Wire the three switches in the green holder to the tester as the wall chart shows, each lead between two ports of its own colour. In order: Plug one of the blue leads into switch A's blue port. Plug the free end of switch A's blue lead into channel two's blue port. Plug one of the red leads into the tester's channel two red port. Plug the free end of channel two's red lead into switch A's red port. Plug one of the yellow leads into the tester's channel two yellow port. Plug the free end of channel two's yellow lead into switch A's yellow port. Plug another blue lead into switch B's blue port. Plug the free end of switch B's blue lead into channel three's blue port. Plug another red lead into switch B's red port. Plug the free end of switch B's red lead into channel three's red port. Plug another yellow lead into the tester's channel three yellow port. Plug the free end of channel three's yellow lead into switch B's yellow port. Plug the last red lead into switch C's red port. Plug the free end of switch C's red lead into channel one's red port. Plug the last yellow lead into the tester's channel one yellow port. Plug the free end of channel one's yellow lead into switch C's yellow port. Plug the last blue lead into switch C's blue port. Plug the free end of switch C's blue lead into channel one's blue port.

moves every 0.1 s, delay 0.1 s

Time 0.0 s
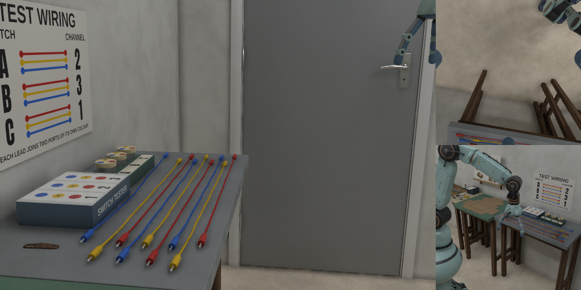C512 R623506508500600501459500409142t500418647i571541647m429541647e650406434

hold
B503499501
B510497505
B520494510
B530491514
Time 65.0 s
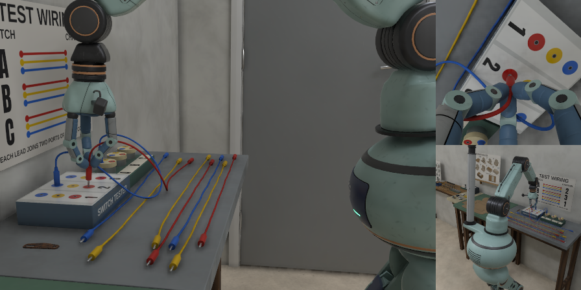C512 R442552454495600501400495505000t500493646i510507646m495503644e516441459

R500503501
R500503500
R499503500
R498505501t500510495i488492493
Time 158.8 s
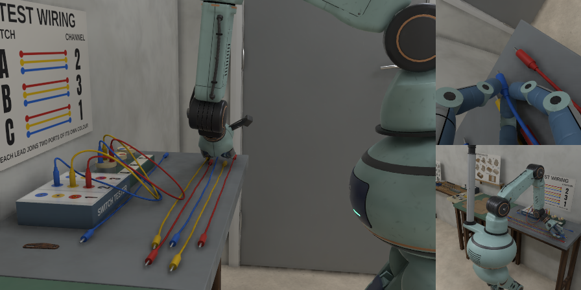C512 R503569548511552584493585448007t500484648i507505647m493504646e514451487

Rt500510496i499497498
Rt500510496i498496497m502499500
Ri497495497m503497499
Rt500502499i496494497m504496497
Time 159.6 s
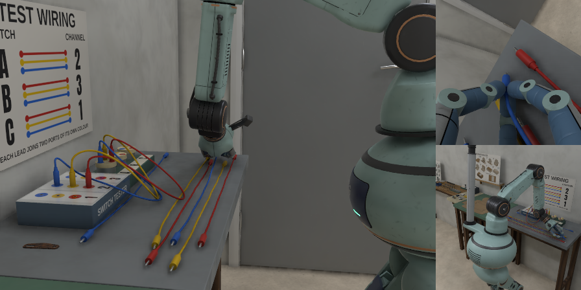C512 R503569547511553584493585448004t500488647i508503647m493504647e514451487

R497466500490495499500t500515493i482491488m519489487
R496455499487494499500t500514493
R492447496482492498500
R485443491478490498500
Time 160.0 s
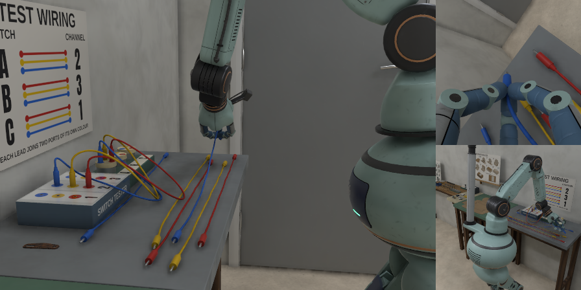C512 R501553547506565575499576434001t500490646i507504646m494504647e525435486

R477446486477489498500
R469453483478489498500
R461462478478489498500
R454470472479490499500
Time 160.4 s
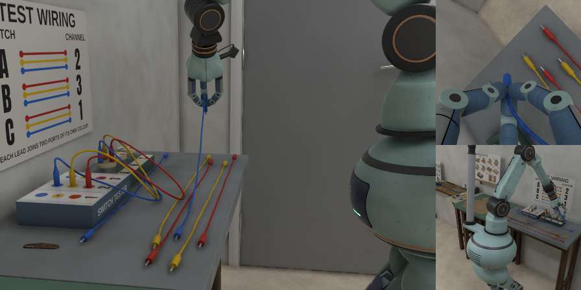C512 R491532540497586551513551415000t500490646i507504646m495504647e545417481

R448477467480491499500
R444486464482491498500
R441493464483492498500
R441500466484493499500
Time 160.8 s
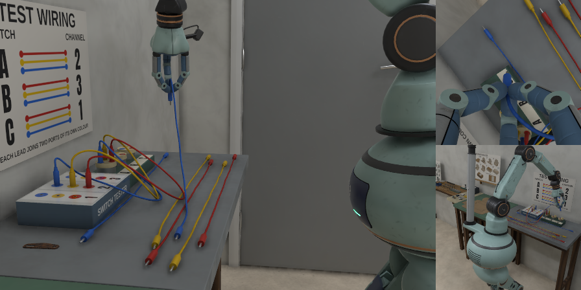C512 R468523525494596526526526407000t500490646i507504646m495504646e543418480

R444510468486494499500
R449522468487494499500
R459533473490495500500
R475541481493497500500
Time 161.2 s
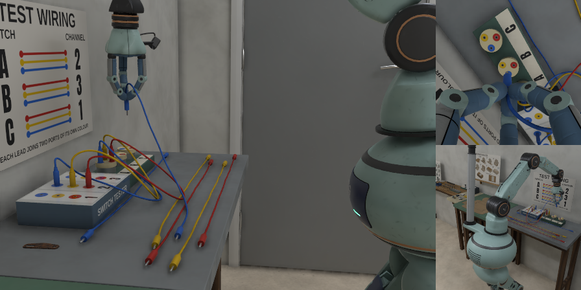C512 R445528511495600506535508407000t500490646i507504646m495504646e527432482

R488539489
R496530495498499501500
R499517498
R501507500
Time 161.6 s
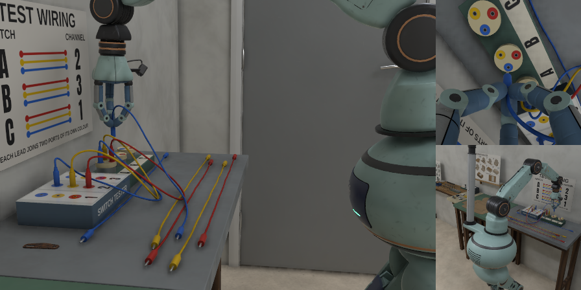C512 R440542507494600501538503407000t500490646i506504646m495504646e518442483

hold
R500501500
hold
hold
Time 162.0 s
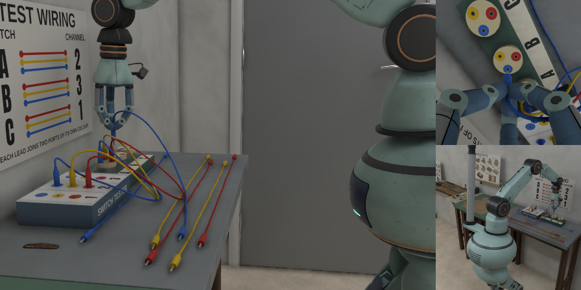C512 R440543507494600501537503407000t500490646i506504646m495504646e518442483

hold
R499506498
R498511496
R498511497
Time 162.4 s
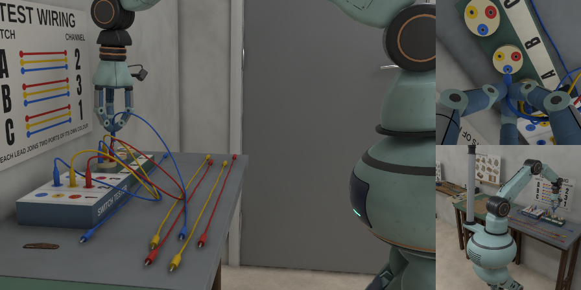C512 R440545507494600501537503407000t500490646i506504646m495504646e518443483

R499507499
hold
R500501500
hold
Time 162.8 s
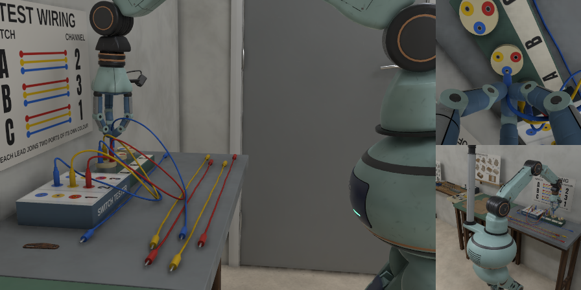C512 R439548506494600501537503407000t500490646i506504646m495504646e517445483

hold
hold
R500501500
R500503501
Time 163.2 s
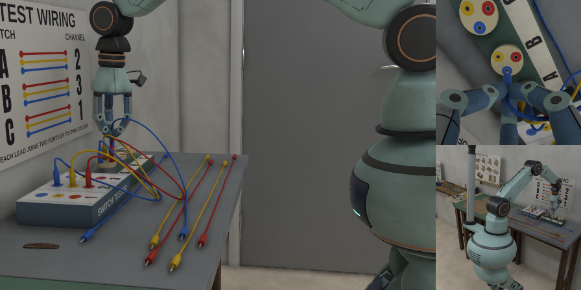C512 R439548506494600501537503407000t500490646i506504646m495504646e517445483

R499504500
R499503499
R499503499
R499503500
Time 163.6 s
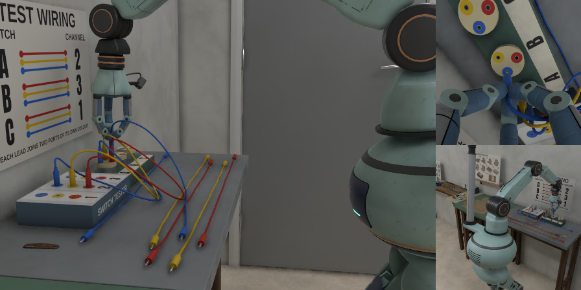C512 R439549506494600501537503407000t500490646i506504646m495504646e516445483

R499503501
R499502502
R499503502
R499504502
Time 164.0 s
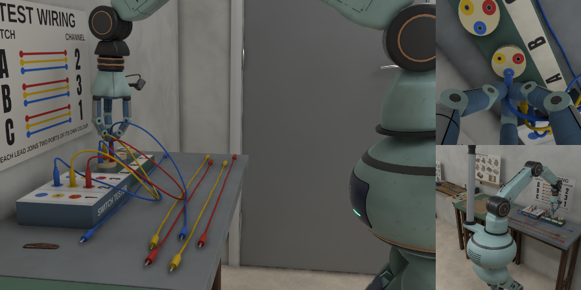C512 R439550507494600501537503407000t500490646i506505646m495504646e516446484

R500506502
R500508501
R500510500
R500513500
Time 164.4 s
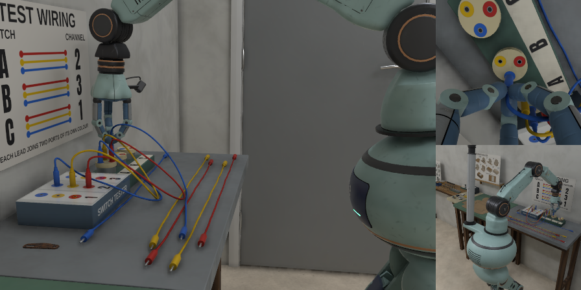C512 R439552507494600501537503407000t500490646i506505646m495504646e515447484

R500512500
hold
hold
R499501500
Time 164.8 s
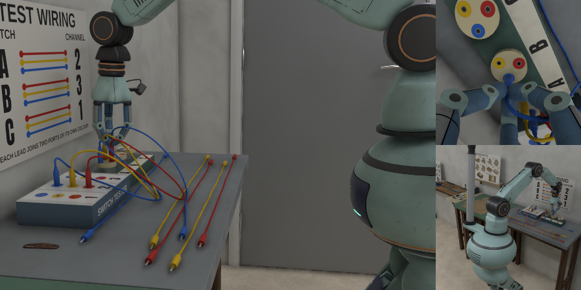C512 R439553507494600501537503407000t500490646i506505645m495504646e515448484

hold
hold
hold
R500500500
hold
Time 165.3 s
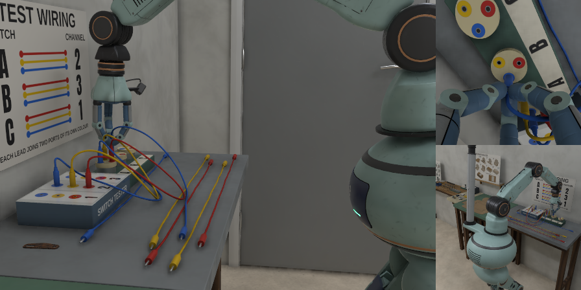C512 R439553507494600501537503407000t500490646i506505646m495504646e515448484

hold
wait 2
R499502500t500511494i487491490m515490489
R499505501t500503497i496497496m504496495
R499506501t500494500i507503500m492503499
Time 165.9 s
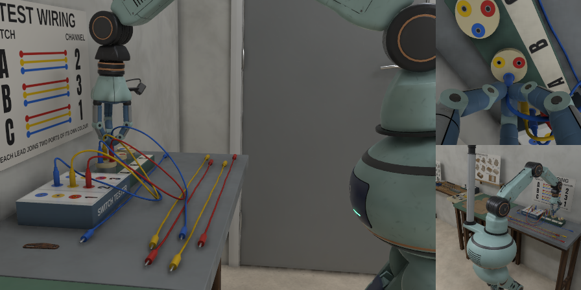C512 R439553507494600501537503407000t500490646i506505646m495504646e515448484

R499506501t500491501i511505502m488506501
Rt500490502i512506503m487506502
Rt500494501i511505503m491505502
Rt500498500i504502500m497502500
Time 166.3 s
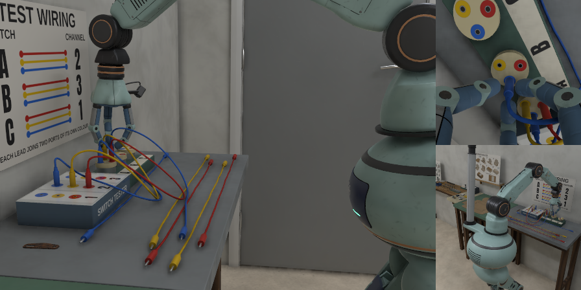C512 R438555507494600501537503407022t500480647i516510647m484509647e514449484

Ri500500499
R500499500t500501500i498499500
R500498500i499499500
R500495500
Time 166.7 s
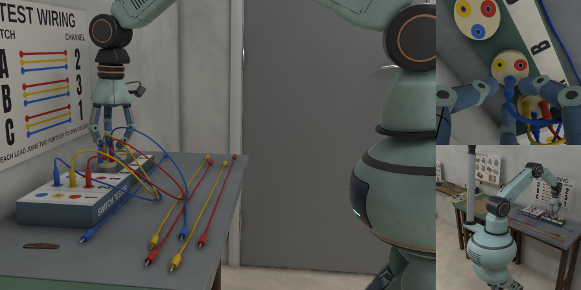C512 R438554507494600501537503407024t500480647i518510647m483510646e514449484

R500491500
R500482499500501499500
R501470499500502499500
R505459491500507499500
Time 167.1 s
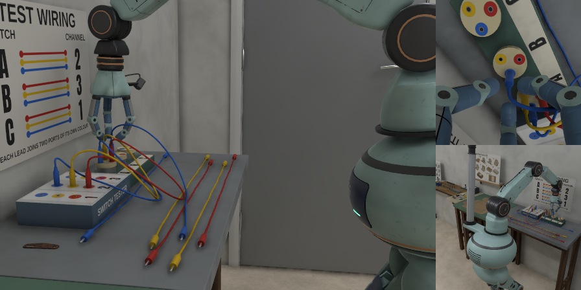C512 R438548507495600501537503407024t500480647i517510647m483510646e515447484

R512451479501515498500
R520456465501522497500
R528471455501528496500
R533488449501531495500
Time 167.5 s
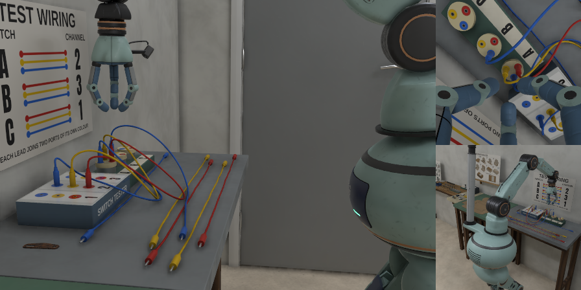C512 R445530496497600503512504401024t500480647i518510647m483510646e523434478

R534499446501532494500
R534506443501532495500
R535509441501531495500
R536511441500530495500
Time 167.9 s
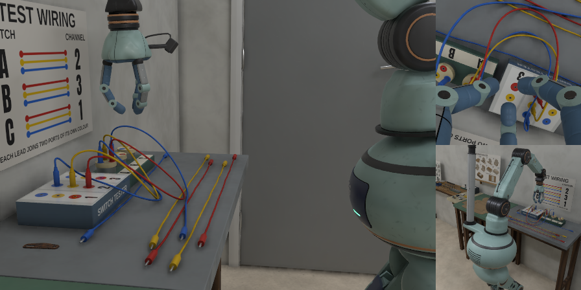C512 R460529473506600505466506406024t500480647i518510647m483510646e531425467

R534512443500529495500
R533517442500529495500
R534523442500527496500
R532532448500524496500
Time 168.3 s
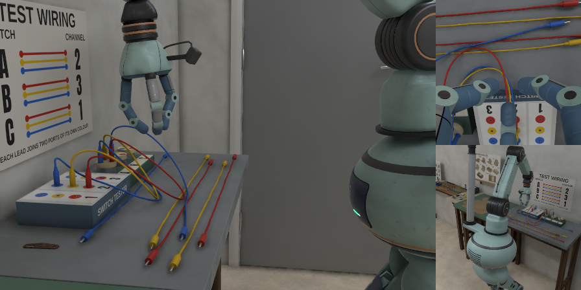C512 R475535448513599502431511429024t500480647i518510647m483510646e535421458

R528542455500522496500
R521548466500517497500
R514548479499511499500
R510541489499506499500
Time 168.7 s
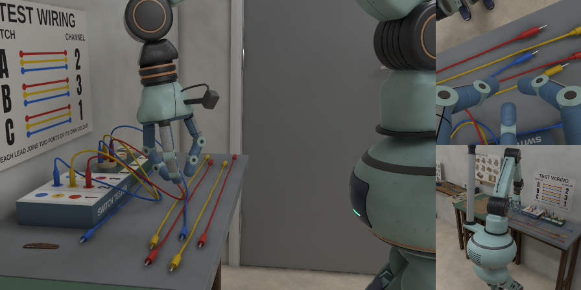C512 R485553430517598499414515451024t500480647i518510647m483510646e531426450

R504528496
R501517498500501500500
hold
hold
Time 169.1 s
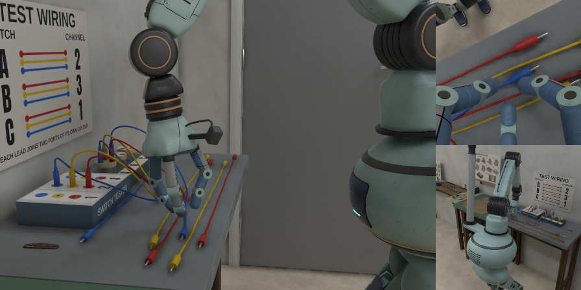C512 R487564428518598498412515455024t500480647i518510647m483510646e525433447

hold
Rt500506500i504503499m504498500
R500501500
hold
Ri506503500m503498500
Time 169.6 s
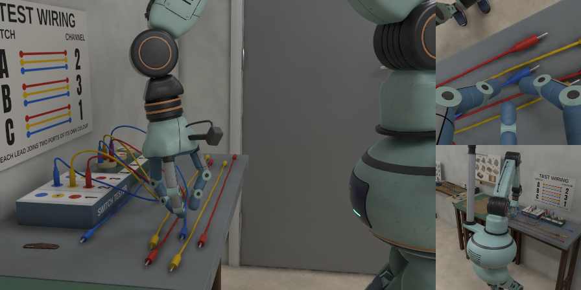C512 R487564428518598498412515455021t500484647i520511646m485509647e524433447

Ri506503501
Ri506504501
Ri506504501m501499500
Ri506504500
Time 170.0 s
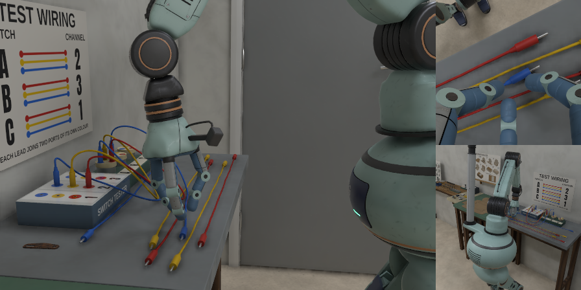C512 R487564428518598498412515455023t500486647i526515646m487507647e524433447

Ri506503500
Ri505503500
hold
hold
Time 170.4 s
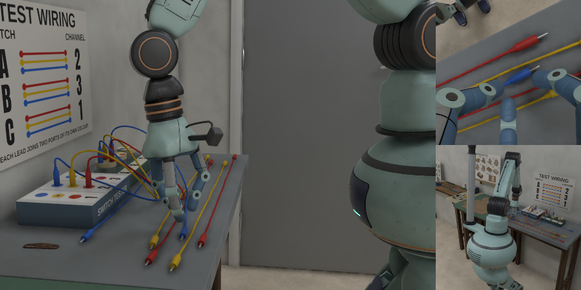C512 R487564428518598498412515455027t500486647i532519647m488507647e524433447

R500508500500499500500
R501515500
R500516500
R500513499
